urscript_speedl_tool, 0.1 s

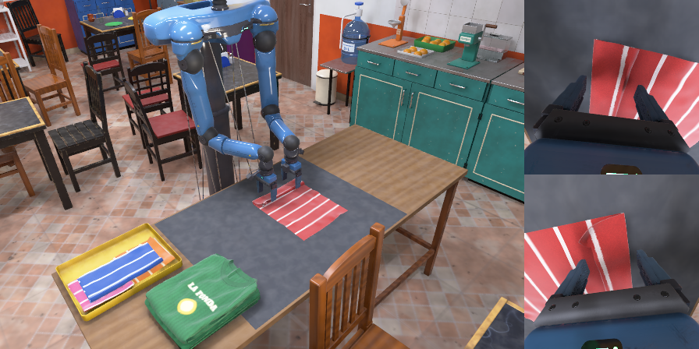R -16 1141 1529, 0 100 0, -66 0 75, 86. L 106 1142 1629, 0 100 1, 66 1 -76, 86. Base. Camera 1981, -2 56 83, 100 3 0

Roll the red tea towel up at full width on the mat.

speedl(in_tool([-0.004, 0.004, 0.041, 0.00, 0.00, 0.00]), a=5) # right
rq_move(22) # right
speedl(in_tool([0.003, -0.001, 0.039, 0.00, 0.00, 0.00]), a=5) # left
rq_move(21) # left
set_base([0.000, 0.000, 0.00])
